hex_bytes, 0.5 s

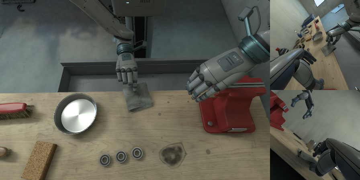R -22 511 256, 10 70 -71, 10 -72 -69, 6, tips 15 29 122, 16 64 123, 6 36 86, -8 31 78, -18 32 70. L 176 386 202, 0 100 0, 94 0 35, 60, tips 15 -10 122, 21 -85 123, 4 -85 123, -13 -85 119, -28 -87 105. Camera 1438, -3 90 43, 100 4 0

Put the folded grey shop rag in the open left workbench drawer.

7F88357F0800800800FEA7F48668048097A57F78018008088008008007F77F87FD8008008008008008005B5800800800800800800800800800800800800800800800
